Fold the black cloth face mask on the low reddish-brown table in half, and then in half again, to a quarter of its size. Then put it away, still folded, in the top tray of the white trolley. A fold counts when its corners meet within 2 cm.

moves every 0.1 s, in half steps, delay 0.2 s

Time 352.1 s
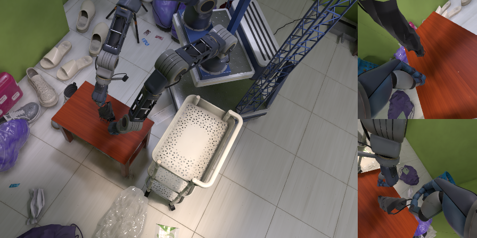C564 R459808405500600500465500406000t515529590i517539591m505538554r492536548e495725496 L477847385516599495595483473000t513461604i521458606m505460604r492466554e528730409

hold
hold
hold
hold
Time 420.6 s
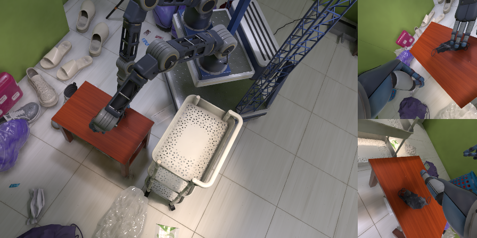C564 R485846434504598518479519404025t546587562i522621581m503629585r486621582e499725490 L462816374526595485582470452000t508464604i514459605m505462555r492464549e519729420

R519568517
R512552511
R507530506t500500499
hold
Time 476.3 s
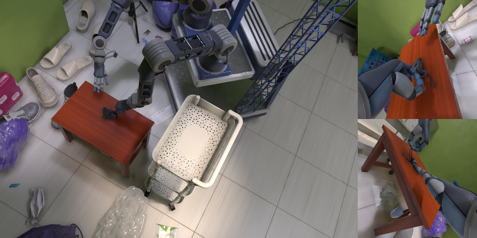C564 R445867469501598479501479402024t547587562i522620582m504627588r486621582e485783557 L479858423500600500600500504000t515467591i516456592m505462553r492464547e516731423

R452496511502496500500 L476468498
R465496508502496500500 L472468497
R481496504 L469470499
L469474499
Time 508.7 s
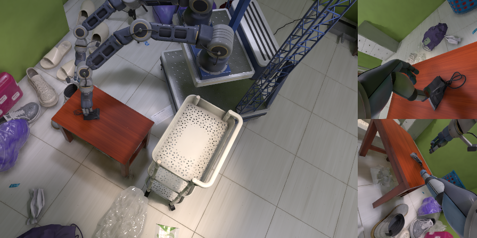C564 R422866481499599487496487401024t547587562i522620582m504626589r486621582e483785547 L435849415500600500489500599054t515498605i514419606m504443600r491457590e498765478

Lt499505499m500485500r500478500
Lr500490498
hold
L500502500t500495501i500507501m500504500r500503499
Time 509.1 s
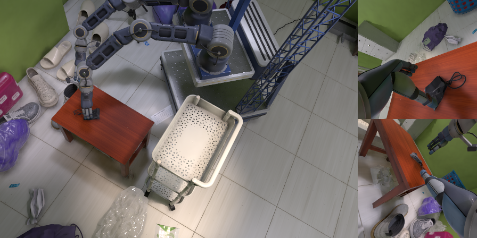C564 R422866481499599487496487401024t547587562i522620582m504626589r486621582e483785547 L435849415500600500489500599080t513510603i518411604m503411606r489413603e498765478

L500518500500498500500t500491501i500509501m500510500
L500538500i500508501m500504500r500505500
L500552500500498500500m500504500r500505500
L500556500500498500500t500497501i500503501m500501500r500505500
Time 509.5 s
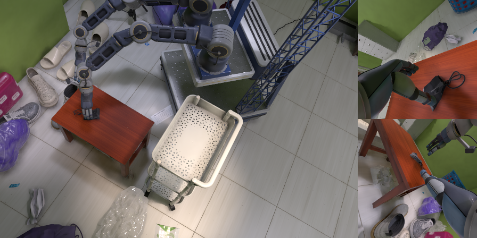C564 R422866481499599487496487401024t547587562i522620582m504626589r486621582e483785547 L435853415500600500488500599071t513502605i518420605m503418606r489416602e498769476

L500546498t500493501i500505501m500503500
L500532500t500498500i500501500m500499500
L500526500t500495500i500501500m500501500
L502524500t500496500i500501500
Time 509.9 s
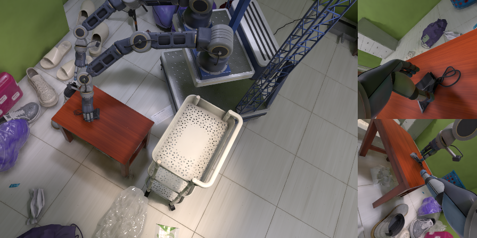C564 R422866481499599487496487401024t547587562i522620582m504627589r486621582e483785547 L435864415500600500487500599063t513497605i518424606m503420606r489420602e500779471

L502520500t500504500i500498500
L502514500i500497499
Lt500505499
L500500500
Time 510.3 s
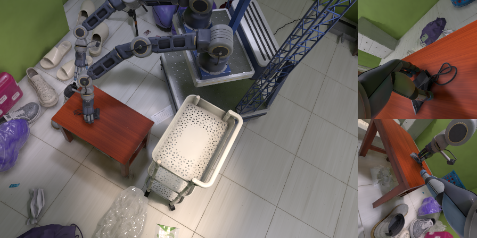C564 R422866481499599487496487401024t547587562i522620582m504627589r486621582e483785547 L435869415500600500487500599065t513499605i518422606m503420605r489420602e501784468

Lt500499500i500501500m500501500
Lt500501500i499500500
Lt500495500i500506500m500505500r500506500
Lt500496500
Li500506500m500505500r500505500
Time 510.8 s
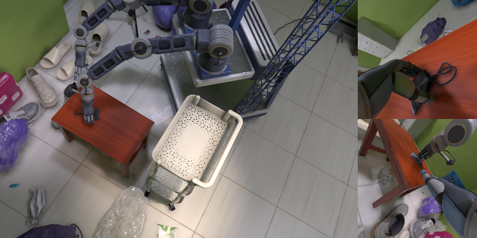C564 R422866481499599487496487401024t547587562i522620582m504627589r486621582e483785547 L435869415500600499487501599066t513500605i517421605m503420605r489421602e501784468

Lt499496500i500506500m500505500r500505500
L502502500i500506500m500505500r500505500
L502504500t500496500i500505500m500505500r500505500
Lt500496500i500505500m500505500r500505500
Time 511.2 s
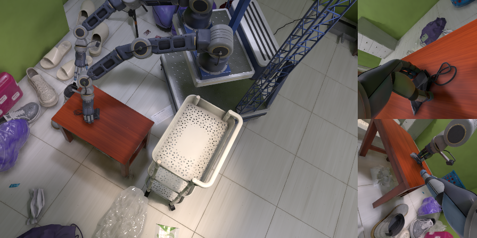C564 R422866481499599487496487401024t547587562i522620582m504627588r486621582e483785547 L435869415500600500487501599056t513496605i518430605m503425605r490428602e501784468

L504506501i500505500r500505500
Lt500495500i500505500m500505500r500505500
L504504501i500505500m500505500r500505500
Li500505500r500505500
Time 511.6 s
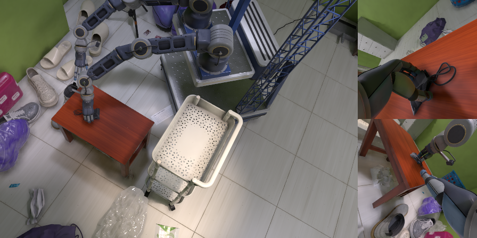C564 R422866481499599487496487401024t547587562i522620582m504627588r486621582e483785547 L434869415500600500487500599050t512495605i518436605m503428605r490434602e501784468

Lt500495500i500505500m500505500r500505500
Lt500495500m500504501r500505500
Rm500502497 Lt500495500i500505500m500504501r500505500
Lt500494500i500506500m500505500r500505500
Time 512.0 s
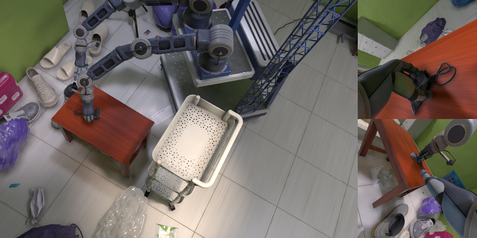C564 R422866481499599487496487401024t547587562i522620582m504627588r486621582e483785547 L435869415500600500487500599043t512492604i518439605m503433605r490441602e501784468

Lt500494500i500506500m500505500r500505500
Lt500494500i500507500m500505500r500505500
Lt500495500i500508499m500505500r500505500
Lt500495500i500509499m500505500r500505500
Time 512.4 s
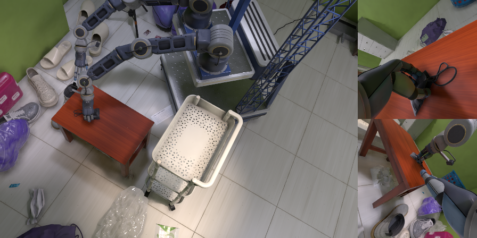C564 R422866481499599487496487401024t547587562i522620582m504627589r486621582e483785547 L435869415500600499487501599033t512486605i518441606m503439605r490447602e501784468

Lt500495500i500510499m500505500r500505500
L503504503t500494500i500508499m500505500r500505500
Lt500494500i500508499m500505500r500505500
Lt500494500i500508499m500506500r500505500
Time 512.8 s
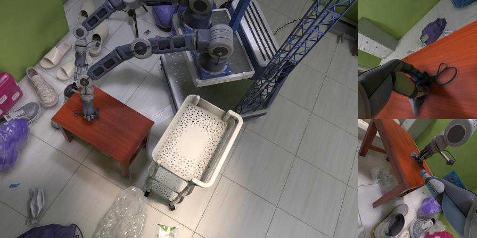C564 R422866481499599487496487401024t547587562i522620582m504627589r486621582e483785547 L435868415500600499487501599022t512481605i518447606m503445605r490453602e501784468

Lt500494500i500506500m500505500r500505500
Lt500494500i500506500m500505500r500505500
Lt500492500i500507499m500506500
R500498500 Lt500491499i499507498m500506500
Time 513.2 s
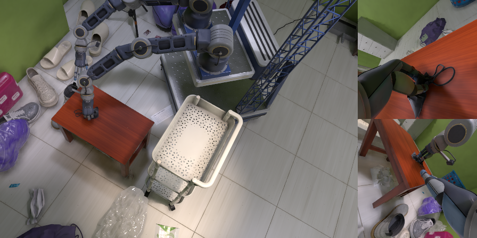C564 R422866481499599487496487401024t547587562i522620582m504627589r486621582e483785547 L434868416500600500487500599011t512476605i518454606m503451606r489459603e501784468

L504506499500498500500t501489499m500506499
L504504499t501489499m500507499
Lt501490499
Lm501501499
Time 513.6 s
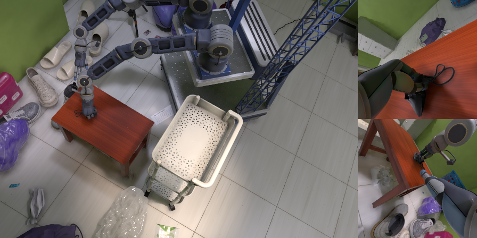C564 R422866481499599487496487401024t547587562i522620582m504627589r486621582e483785547 L434868416500600500487500599001t512472606i517461605m503457606r489461602e501784468

Lt502486496i500506498m501503499
Lt502480493i499509496m501505497
Lt502478492i498511495
L505504497
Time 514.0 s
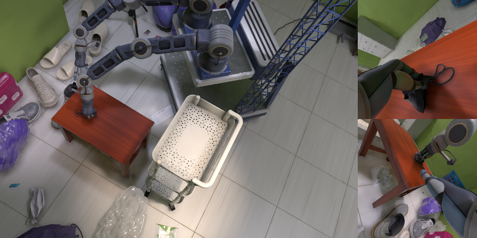C564 R422866481499599487496487401024t547587562i522620582m504627589r486621582e483785547 L434868416500600500486500599000t512470606i518460605m503459606r489461602e501784468

hold
Li495508496
hold
hold
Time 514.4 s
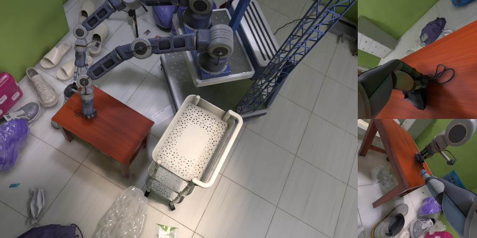C564 R422866481499599487496487401024t547587562i522620582m504627588r486621582e483785547 L434868416500600500486500599000t512469606i521462604m503459605r489461602e501784468

hold
hold
hold
hold
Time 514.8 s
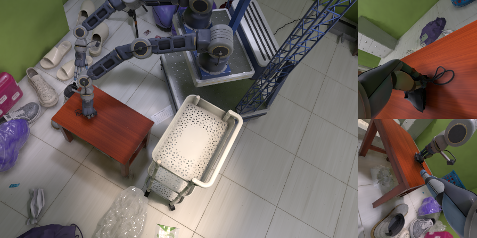C564 R422866481499599487496487401024t547587562i522620582m504627588r486621582e483785547 L434868416500600500486500599000t511469606i519460605m503459605r489461602e501784468

hold
L504496499
L504494499
L502490500
L502484500
L502480500
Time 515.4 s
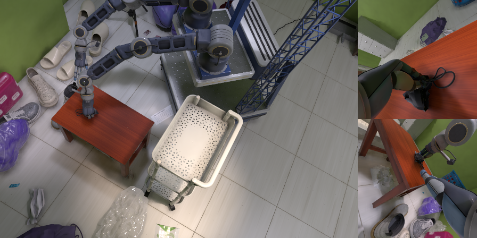C564 R422866481499599487496487401024t547587562i522620582m504627588r486621582e483785547 L435868415500600500486500599000t511468606i519460605m503459605r489461602e500783469

L502482499
L500484500
L500488500
hold
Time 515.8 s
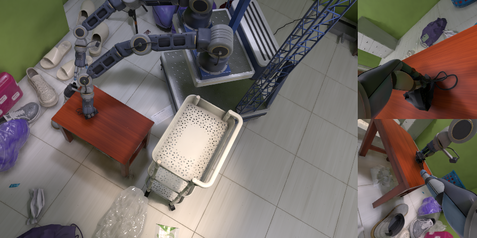C564 R422866481499599487496487401024t547587562i522620582m504627588r486621582e483785547 L435865415500600500486500599000t511468606i519460605m503459605r489461602e500779471

hold
L502498500
hold
hold
L500500500
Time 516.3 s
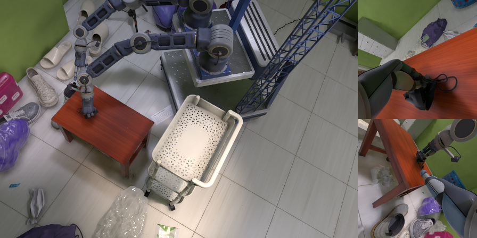C564 R422866481499599487496487401024t547587562i522620582m504627588r486621582e483785547 L435864415500600500486500599000t511468606i519460605m503459605r489461602e500779471

L500504500
L502506500
Rm500502497 L502508500
L500510502
L500510502500502500500
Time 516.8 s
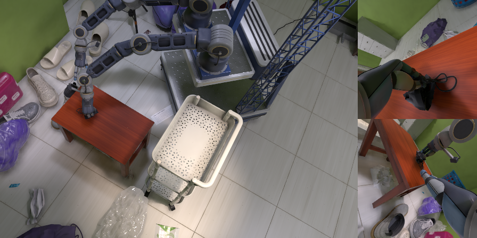C564 R422866481499599487496487401024t547587562i522620582m504627588r486621582e483785547 L435865416500600500486500599000t511468606i519460605m503459605r489461602e500780470

L500506500
Rm500502497 L500504500
hold
hold
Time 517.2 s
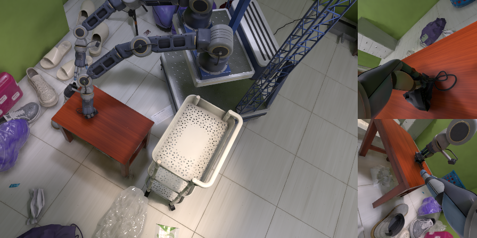C564 R422866481499599487496487401024t547587562i522620582m504627588r486621582e483785547 L434867416500600500487500599000t511468606i519460605m503459605r489461602e500783469

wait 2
Lt503485495i499506498m500502499r499497501
Lt502504500i500488503m500485502r498485503
Lt502526500i500468502m500468501r497466502
Lt502534499i499463500m501466499r499467500
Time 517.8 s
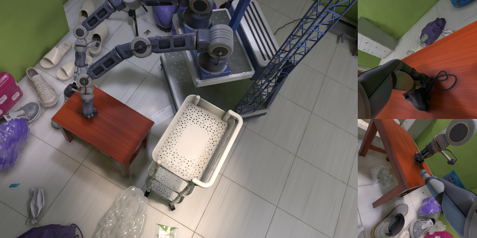C564 R422866481499599487496487401024t547587562i522620582m504627589r486621582e483785547 L434868416500600500487500599000t511467605i519458606m503456606r488457604e500783469

Li499474498r502475497
Lt500514498i499486497m500488498r503488497
Li499495499r502494498
hold
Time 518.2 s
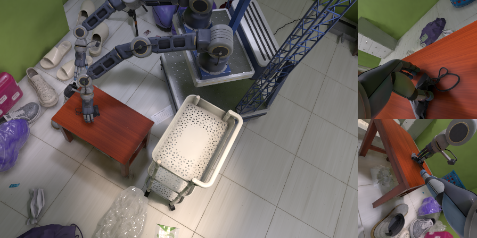C564 R422866481499599487496487401024t547587562i522620582m504627589r486621582e483785547 L434868416500600500487500599065t513499605i518422606m504422605r489422603e500783469

hold
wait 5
L502494500
L502488500
L502482500
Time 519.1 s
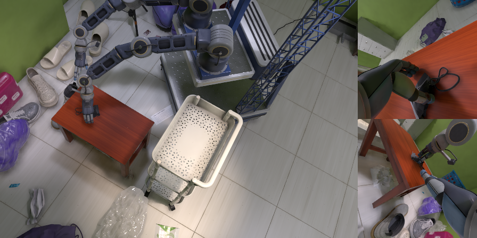C564 R422866481499599487496487401024t547587562i522620582m504627589r486621582e483785547 L434867416500600500487500599069t513501604i517420605m503420605r489420602e500782469

L502478500
L502470500
L502464500500498500500
L502456499
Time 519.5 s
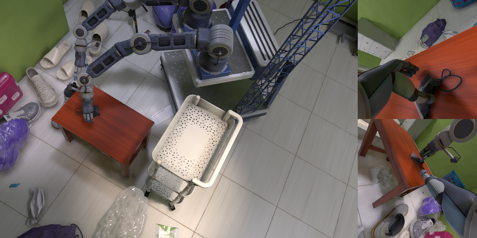C564 R422866481499599487496487401024t547587562i522620582m504627588r486621582e483785547 L435863416500600500487500599069t513501604i517420605m503420605r489420602e499778472

L503446497
L502444499
L504456499
L504472499
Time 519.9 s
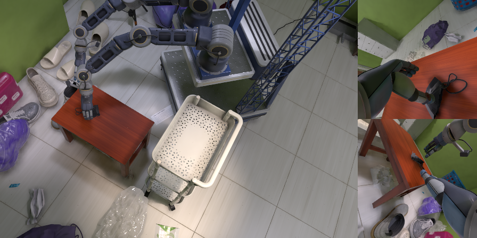C564 R422866481499599487496487401024t547587562i522620582m504627588r486621582e483785547 L435852415500600500486500599069t513501604i517420605m503420605r489420602e498768475

hold
hold
hold
Li500499500m500501500
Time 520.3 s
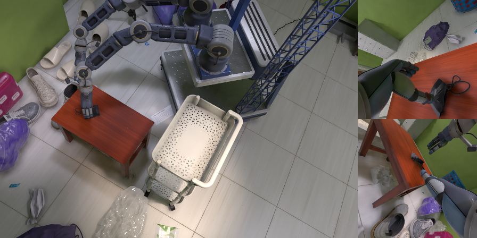C564 R422866481499599487496487401024t547587562i522620582m504627588r486621582e483785547 L435849415500600500486500599069t513501604i517420605m503420605r489420602e498765476

Lt500502500i499497500m500510499r500506500
Lt500506500i497494500m501533485r500528493
Lt500508499i496493498m501538469r501543474
Lt500507499m502530465r502536459
Li498497499m501512476r501517464
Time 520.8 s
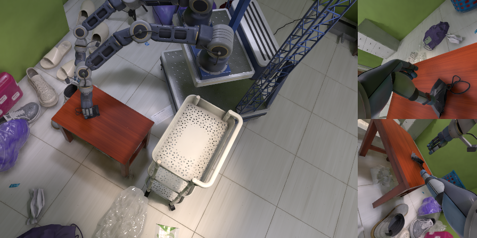C564 R422866481499599487496487401024t547587562i522620582m504627588r486621582e483785547 L435849415500600500486500599062t513507604i515414605m504451590r490449593e498765476

Lr501504480
Lm500501494r501501493
Lm500500496r501500497
L500498500500506500500t500492501i499510499r500500498
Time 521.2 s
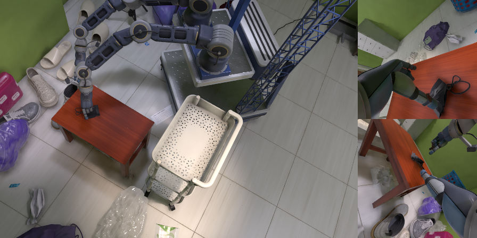C564 R422866481499599487496487401024t547587562i522620582m504627588r486621582e483785547 L435849415500600500486500599061t513511603i513411604m505463565r491466557e498765476

L496500501500514500500t500488497i500512497
L491500502500524500500t500488494i500515489
L489502502500532500500t500488488i500512488
L489502502500536502500t500489489i500510491
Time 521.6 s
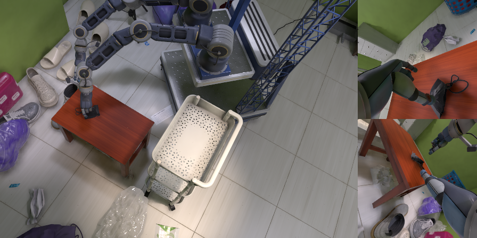C564 R422866481499599487496487401024t547587562i522620582m504627588r486621582e483785547 L434849415500600500496500600042t513499601i513425600m505463563r492466556e498764477

Rm500502497 L489502502501538502500t501488493i501510497
L487502501500538500500t501490497i502511500
L487502501500538500500t501489499i501511500
L489504503500538500500t501490500i501505500
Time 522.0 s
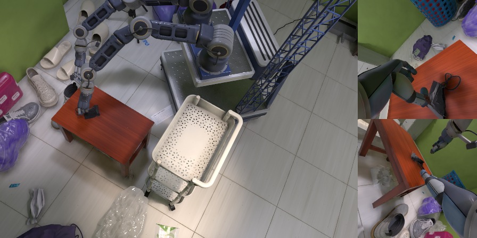C564 R422866481499599487496487401024t547587562i522620582m504627588r486621582e483785547 L431850416500600500525500597021t514485591i514439592m505463563r491466555e498760478

Rm500502497 L489502503500538502500i500503500
L487504503500538502500t500497500i500501500
L487502501500536500500t499505499i500504499m500500499
L489502502500536500500t500503500i500501500m500500499
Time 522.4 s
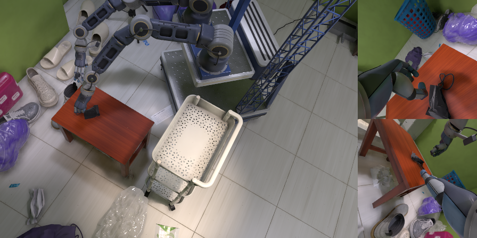C564 R422866481499599487496487401024t547587562i522620582m504627588r486621582e483785547 L428852416500600500552500586008t514475591i514445592m505463563r491466555e498755473

L489502503502538500500t500501499i500502499
L487504503502538500500t501495498i501504498m500500499r500500498
L487504501500538500500t500499499i500501499m500500501r501500500
L487502503500538500500t500497499i500503499m500500499r500500499
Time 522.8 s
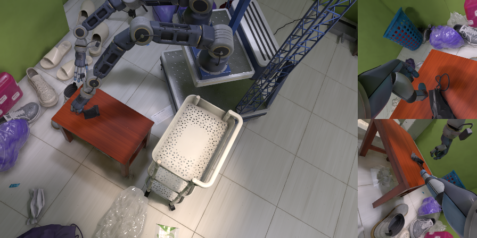C564 R422866481499599487496487401024t547587562i522620582m504627589r486621582e483785547 L426853417500600500574500568009t514477590i515448591m505463561r491466555e498751463

L487502503502536500500t500499501i499497501m500500501r500500501
L489502502502532500500
L494500501500526502500
L496498501500516502500
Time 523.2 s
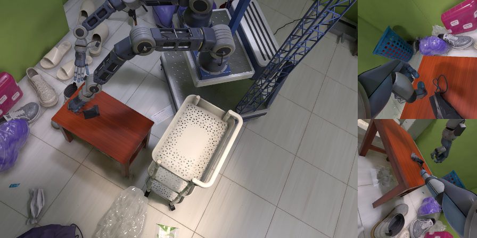C564 R422866481499599487496487401024t547587562i522620582m504627589r486621582e483785547 L423854417500600500589500545007t514475590i515447591m505464562r492466555e501750449

L498498500502506500500
hold
hold
L502498500500500500500
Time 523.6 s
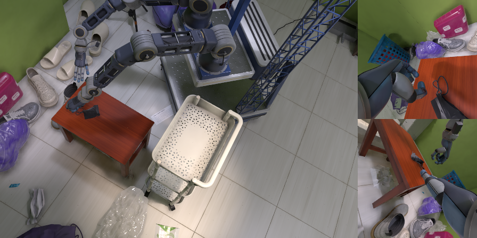C564 R422866481499599487496487401024t547587562i522620582m504627589r486621582e483785547 L422854417500600500592500538007t514475590i515446591m505463562r492466555e502750444

hold
L500506500500502500500i500501500
L496522501500504498500
L490540500501506496500
L485554501501510496500
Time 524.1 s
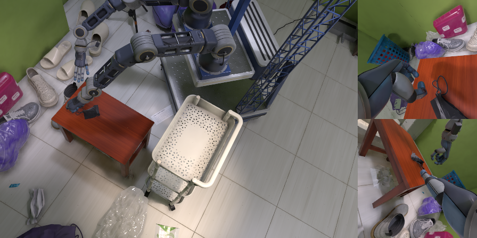C564 R422866481499599487496487401024t547587562i522620582m504627589r486621582e483785547 L421856417501600500593499537007t514475590i515446591m505463562r492466555e502753443

L488554499500510498500
L492544498500506498500
L496532499
L500524500500502500500
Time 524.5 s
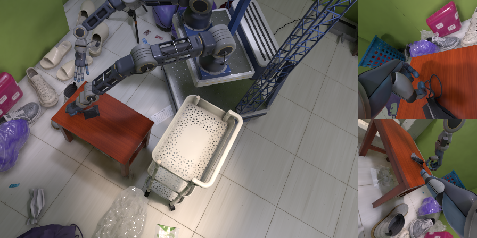C564 R422866481499599487496487401024t547587562i522620582m504627588r486621582e483785547 L419868417503600501595496531007t514475590i515447591m505463562r492466555e503768440

L500518500
L500514500
hold
L503504503t500499500
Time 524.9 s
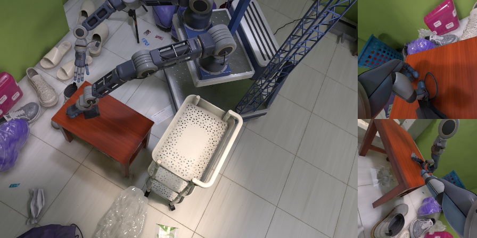C564 R422866481499599487496487401024t547587562i522620582m504627588r486621582e483785547 L418872417503600501595496530007t514475590i515447591m505463562r492466555e504775439

hold
Li500500501
hold
Lt500495501i500504501
hold
L504502501t500496500i500505500
Li501505500
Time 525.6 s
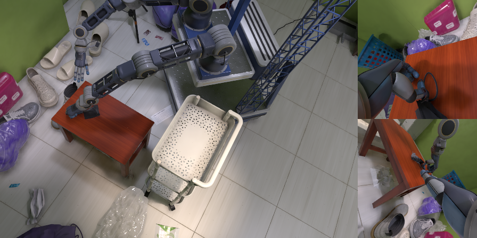C564 R422866481499599487496487401024t547587562i522620582m504627588r486621582e483785547 L418872417503600501595497530004t514473591i515449592m505463562r492466555e504775439

Lt501498500i501505500
Lt500498500i500505500
Lt500497500i500505499
Lt500496500i501505499
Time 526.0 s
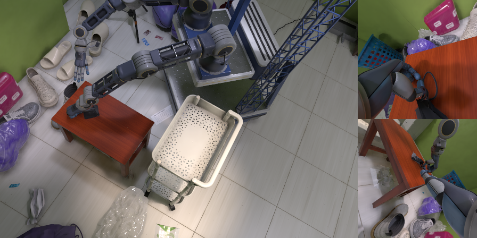C564 R422866481499599487496487401024t547587562i522620582m504627588r486621582e483785547 L418872417503600501595497530000t514471590i516455592m505463562r492466555e504775439

Lt500496500i501504499
Lt500499500i500501500
Lt500496498i500504497m500500498r500500499
Lt501495498m500500497r500500497
Li501504497
Lm500500497
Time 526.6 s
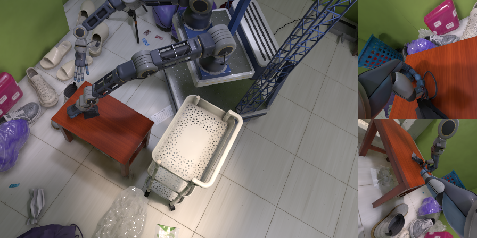C564 R422866481499599487496487401024t547587562i522620582m504627588r486621582e483785547 L418872417503600501595496530000t515470590i516458592m505463561r492466554e504775439

Lr500500498
Rm500502497 Lm500500497r500500498
Lr500500498
Lm500500497r500500498
Lr500499498
Rm500502497 Lm500499498
hold
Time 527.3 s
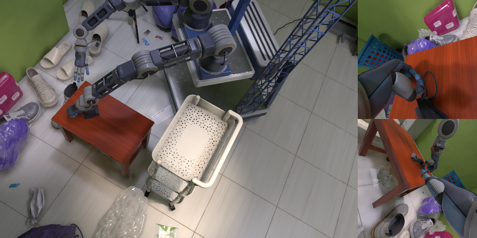C564 R422866481499599487496487401024t547587562i522620582m504627588r486621582e483785547 L418872417503600501595496530000t515470590i516458591m505463555r492466549e504775439

Lr500499499
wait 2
L501496502
hold
L501490502500500502500
L502482500500502502500
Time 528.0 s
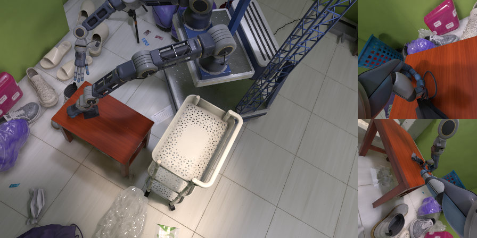C564 R422866481499599487496487401024t547587562i522620582m504627589r486621582e483785547 L418872417504600501595496530000t515469590i516458592m505462554r492464548e504774439

L502476500499504504500
L502478499499504504500
L502480499499504504500
L502486500
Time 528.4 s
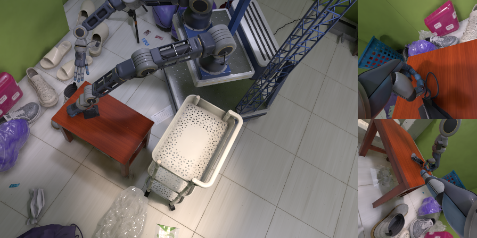C564 R422866481499599487496487401024t547587562i522620582m504627589r486621582e483785547 L419869417502600500596498528000t515469590i516458592m505462554r492464548e504769438

L502492500
hold
hold
hold
